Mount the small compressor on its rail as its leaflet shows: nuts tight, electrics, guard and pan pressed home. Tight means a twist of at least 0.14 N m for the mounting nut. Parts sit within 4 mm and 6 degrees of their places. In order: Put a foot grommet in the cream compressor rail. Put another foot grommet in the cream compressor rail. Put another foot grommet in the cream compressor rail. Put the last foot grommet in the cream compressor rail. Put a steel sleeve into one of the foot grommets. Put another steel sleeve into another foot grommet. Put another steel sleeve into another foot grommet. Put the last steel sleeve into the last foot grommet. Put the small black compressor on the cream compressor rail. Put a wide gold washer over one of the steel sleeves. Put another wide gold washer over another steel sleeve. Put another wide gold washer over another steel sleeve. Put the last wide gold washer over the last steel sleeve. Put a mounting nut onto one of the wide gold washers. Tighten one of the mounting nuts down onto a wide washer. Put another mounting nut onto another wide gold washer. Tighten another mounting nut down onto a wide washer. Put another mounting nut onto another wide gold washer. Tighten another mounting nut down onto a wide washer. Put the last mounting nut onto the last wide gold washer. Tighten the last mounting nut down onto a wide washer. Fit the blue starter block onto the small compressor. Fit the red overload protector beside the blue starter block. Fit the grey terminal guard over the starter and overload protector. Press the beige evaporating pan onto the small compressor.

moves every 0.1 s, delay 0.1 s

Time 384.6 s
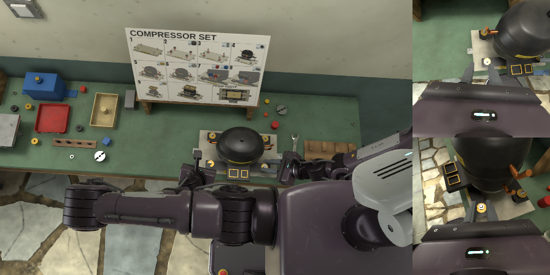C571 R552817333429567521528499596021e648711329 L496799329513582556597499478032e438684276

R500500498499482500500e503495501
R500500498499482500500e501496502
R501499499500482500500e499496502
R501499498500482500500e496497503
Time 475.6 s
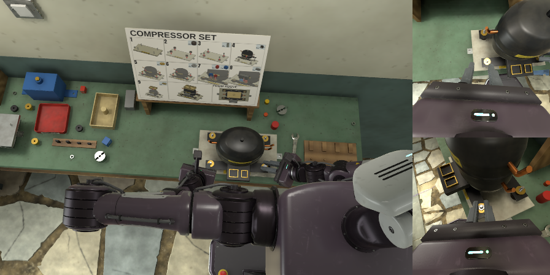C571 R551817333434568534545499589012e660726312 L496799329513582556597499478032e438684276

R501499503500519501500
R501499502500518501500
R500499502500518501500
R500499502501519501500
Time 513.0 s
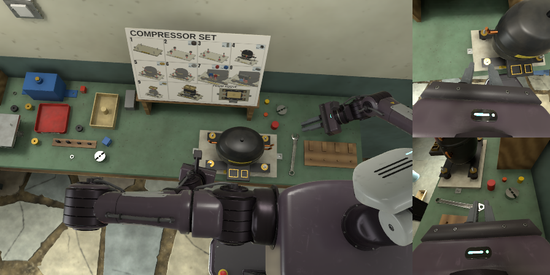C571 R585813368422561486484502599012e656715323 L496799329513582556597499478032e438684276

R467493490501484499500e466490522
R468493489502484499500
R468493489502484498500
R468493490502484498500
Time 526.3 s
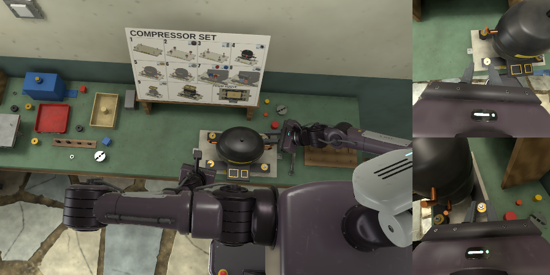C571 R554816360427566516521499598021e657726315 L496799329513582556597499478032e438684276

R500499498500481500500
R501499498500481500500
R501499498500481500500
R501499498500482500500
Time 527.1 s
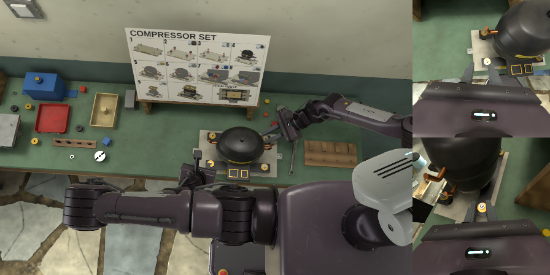C571 R554816359430566473464499593021e637717329 L496799329513582556597499478032e438684276

R501499498500481499500
R501499498500483500500
R501499498501486500500
R501499498501491500500
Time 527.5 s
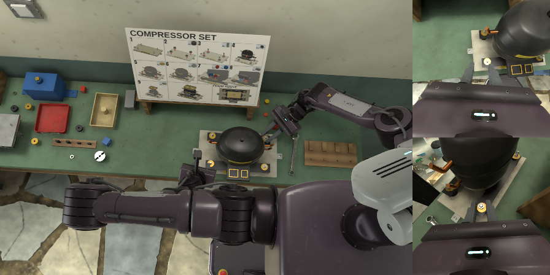C571 R554817359440567456441499581021e620715331 L496799329513582556597499478032e438684276

R501498498500496500500
hold
hold
R501499498500500500479
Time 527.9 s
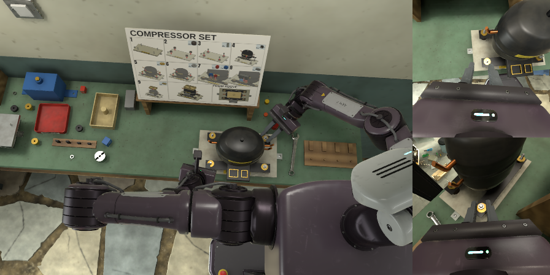C571 R554816359441567454438499579021e617715331 L496799329513582556597499478032e438684276

R501499498
hold
hold
hold
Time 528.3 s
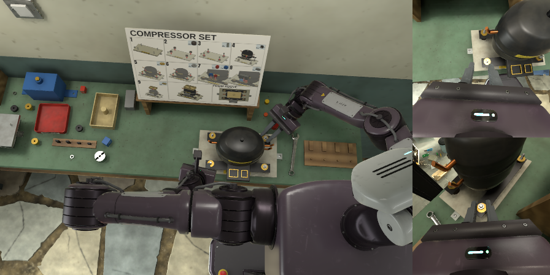C571 R554816359441567454438500578012e617716331 L496799329513582556597499478032e438684276

R501499499
hold
hold
R501499499501503500500
R501499499500508500500
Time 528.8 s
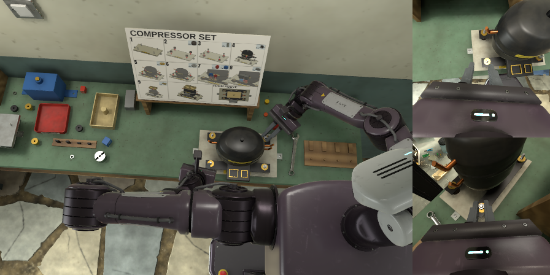C571 R554816359441567454438500579012e618715331 L496799329513582556597499478032e438684276

R501500499500513500500
R501500499500516500500
R501500499500517500500
R501499500500518500500
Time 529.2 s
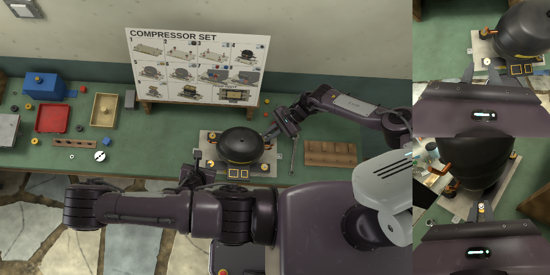C571 R554816359433567468456500590012e634717330 L496799329513582556597499478032e438684276

R501499500500519501500
R501499500500518501500
R501499500500518500500
R501499500500518500500
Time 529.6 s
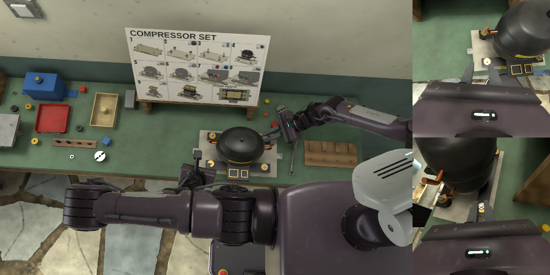C571 R554816359426567488484499599012e648721323 L496799329513582556597499478032e438684276

R501499500500518501500
R501499500500518501500
R501499500500518500500
R501499500500518500500
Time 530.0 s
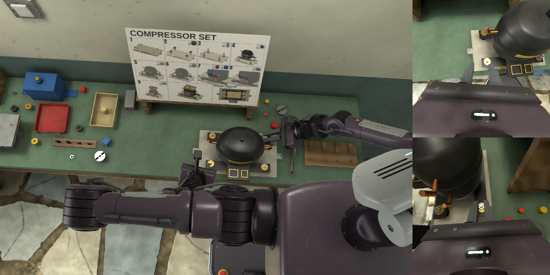C571 R554816360426567510512499599012e656726316 L496799329513582556597499478032e438684276

R501499500500517501500
R502499500500514501500
R502499500500509501500
hold
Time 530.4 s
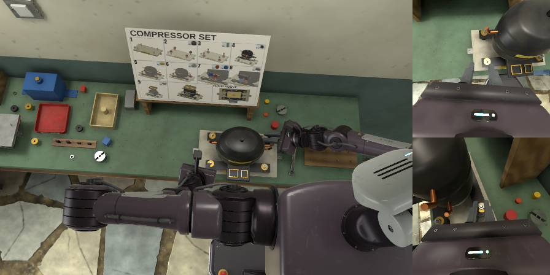C571 R554816360430566527536500593012e659729310 L496799329513582556597499478032e438684276

hold
R501499500500500500514
R501499500500500500509
hold
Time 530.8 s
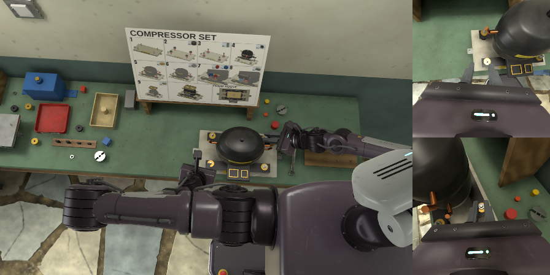C571 R554816360431566528537500593012e658729310 L496799329513582556597499478032e438684276

hold
R501499498500499500500
R501499497500495500500
R500499497500489500500
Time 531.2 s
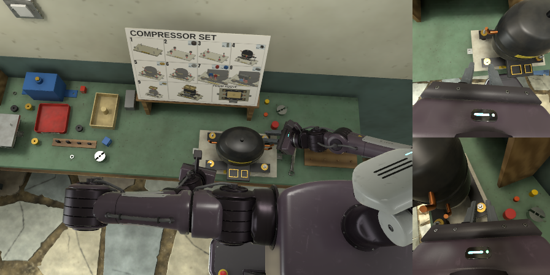C571 R554816360430566526535500594021e659729311 L496799329513582556597499478032e438684276

R500499498500485500500
R501499499500483500500
R500500498500481500500
R501499498500481500500
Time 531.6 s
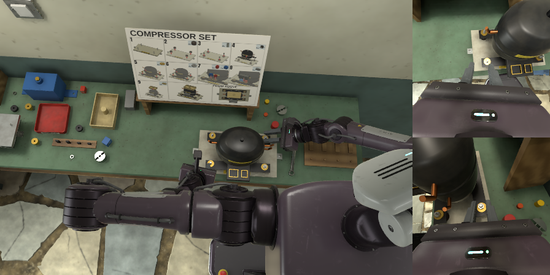C571 R554816360426566507509500600021e654724318 L496799329513582556597499478032e438684276

R501499498500482500500
R501499498500482500500
R501500497500481500500
R501500498501481500500
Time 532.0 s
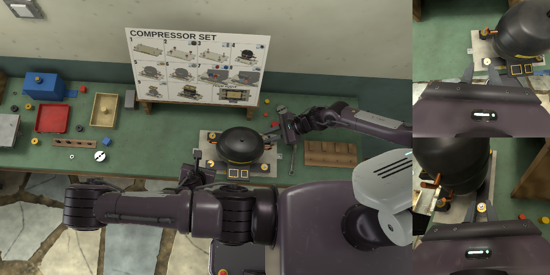C571 R554816359426566486481500598021e645720325 L496799329513582556597499478032e438684276

R501499498500482500500
R501499498500482499500
R501499498500482499500
R501499498500482500500
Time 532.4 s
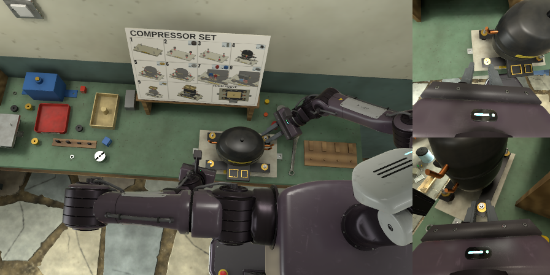C571 R554816359434567466454500589021e630716331 L496799329513582556597499478032e438684276

R501499498500484500500
R501498498501488500500
R501499498501493500500
hold
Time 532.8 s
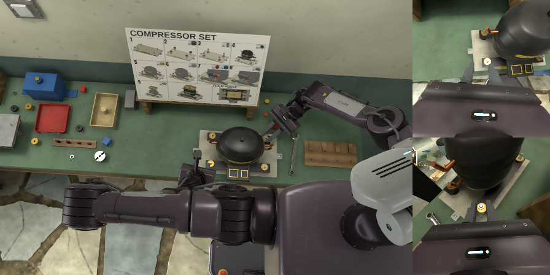C571 R554816359441567454438499579021e617716331 L496799329513582556597499478032e438684276

hold
R501499498500500500479
hold
hold
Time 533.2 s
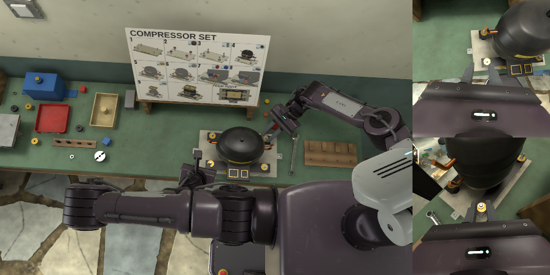C571 R554816359441567454438499578018e616716330 L496799329513582556597499478032e438684276

hold
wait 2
R501499499500501500500
R501499499500506500500
R501499499500511500500
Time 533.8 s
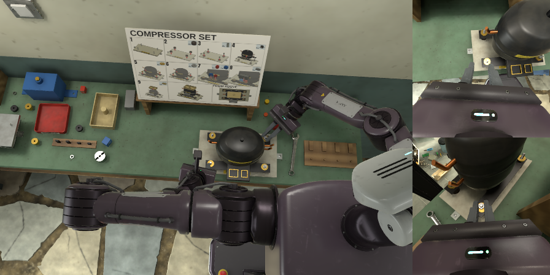C571 R554817359441567455439500579012e619716331 L496799329513582556597499478032e438684276

R501499499500515501500
R500499499500517501500
R500499499500518500500
R500499499500518500500
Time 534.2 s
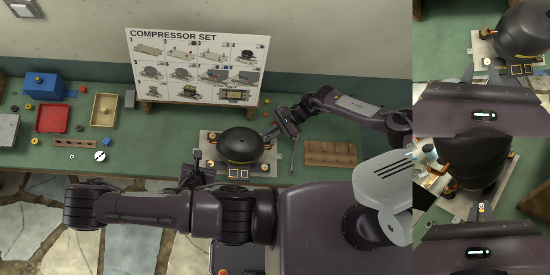C571 R554817359432567471460499592012e636718329 L496799329513582556597499478032e438684276

R500499499500518500500
R500499500500518500500
R500499500500518501500
R501498500500518501500
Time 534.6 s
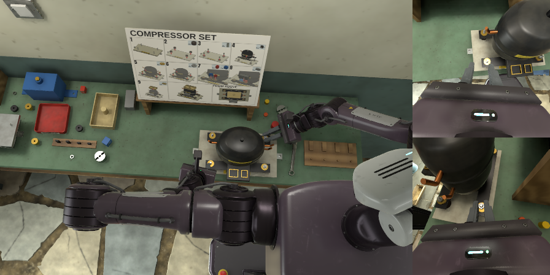C571 R554817359427567489484499599012e647721324 L496799329513582556597499478032e438684276

R500498500500518501500
R500498500500517501500
R501498501500517501500
R501498501500517501500
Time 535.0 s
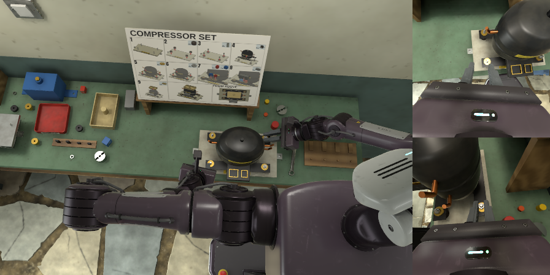C571 R554817360427567512516499599012e656727314 L496799329513582556597499478032e438684276

R501498501500516501500
R501498501500512501500
R501498500500507501500
hold
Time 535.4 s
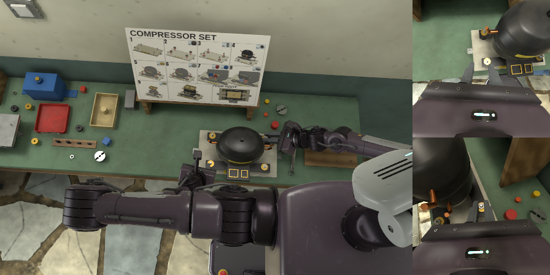C571 R554817360431567528537499593012e659730310 L496799329513582556597499478032e438684276

hold
hold
R501498500500500500514
R501498500500500500509
hold
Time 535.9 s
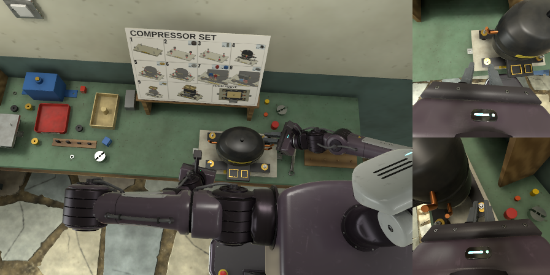C571 R554817360431567528538500593012e659730310 L496799329513582556597499478032e438684276

hold
hold
hold
R501500498500499500500
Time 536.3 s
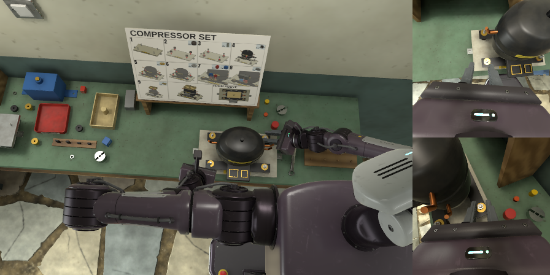C571 R554816360431567528538500593021e659730310 L496799329513582556597499478032e438684276

R500500498500494500500
R500499498500489500500
R501499498500485500500
R501500498500483500500
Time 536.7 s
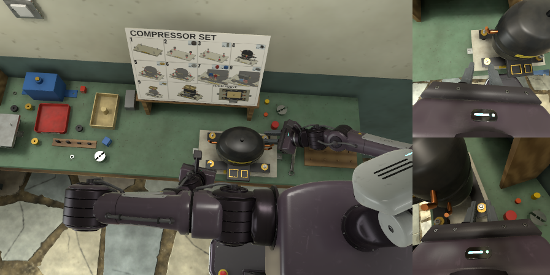C571 R554816360428567520527500596021e657727313 L496799329513582556597499478032e438684276

R501499498500482500500
R501499498500481500500
R500499498500481500500
R501500497500482500500
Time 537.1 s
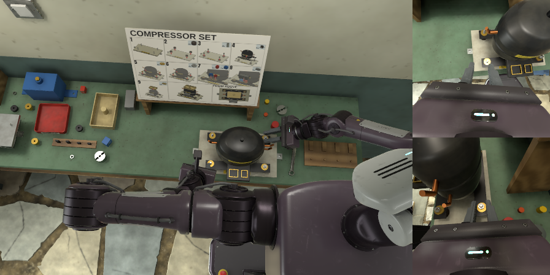C571 R554816359425567499498499600021e650723321 L496799329513582556597499478032e438684276

R501499498500482500500
R501499498500482500500
R501499498500482500500
R501500498500481500500
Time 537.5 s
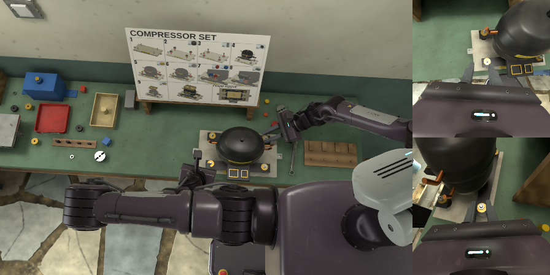C571 R554816359428566478471499596021e639718328 L496799329513582556597499478032e438684276

R501499498500481500500
R501499498501482499500
R501499498501485499500
R501498498500488500500
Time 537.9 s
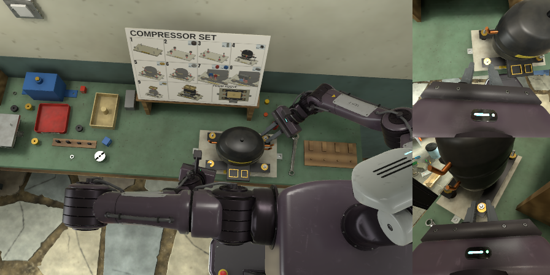C571 R554816359437567460445499584021e621716331 L496799329513582556597499478032e438684276

R502499498500493500500
hold
hold
R502499498500500500479
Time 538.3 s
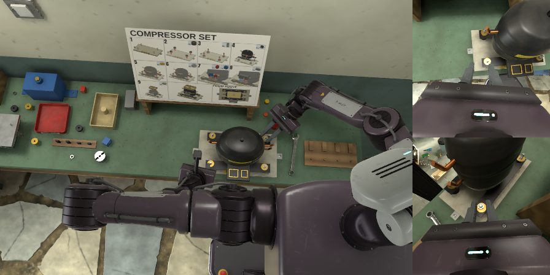C571 R554816359441567454438499578021e617716330 L496799329513582556597499478032e438684276

hold
hold
hold
hold
